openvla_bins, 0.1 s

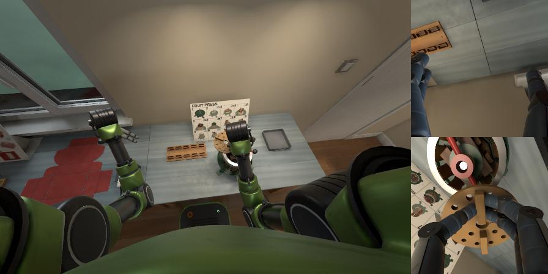R 146 32 732, -1 48 88, -45 78 -43, 6, tips 0 -10 144, 12 13 146, -12 13 146. L -446 -4 741, 4 36 93, -97 -21 13, 126, tips 0 75 146, 12 -74 147, -12 -74 146. Base. Head -6 59. Camera 950, 0 -51 -86

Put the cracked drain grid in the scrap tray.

146 124 132 128 132 135 0 128 128 128 128 128 128 128 128 128 128 128 128 128 128 128 255 128 128 128 128 128 128 128 128 128 128 128 128 128 128
